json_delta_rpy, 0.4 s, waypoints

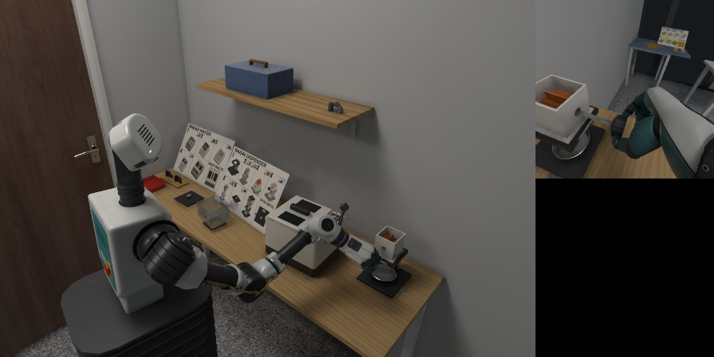R 677 -293 943, 53 -5 -85, 17 -97 16, 19, tips 16 23 124, 16 69 125, 7 45 63, -10 43 56, -22 42 51. Base. Camera -196 -887 1804, 52 71 -48, 80 -59 0

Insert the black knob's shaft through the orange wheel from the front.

{"arm": {"position": {"x": 30.7, "y": 5.3, "z": -0.3}, "grip": 0.04, "thumb": {"thumb_x": 2.2, "thumb_y": 27.8, "thumb_z": -8.5}, "index": {"index_x": 3.8, "index_y": -27.2, "index_z": -9.3}, "middle": {"middle_x": 0.0, "middle_y": 0.0, "middle_z": -0.1}, "ring": {"ring_x": -0.4, "ring_y": -0.4, "ring_z": -0.5}, "little": {"little_x": 0.7, "little_y": -0.8, "little_z": 0.1}}}
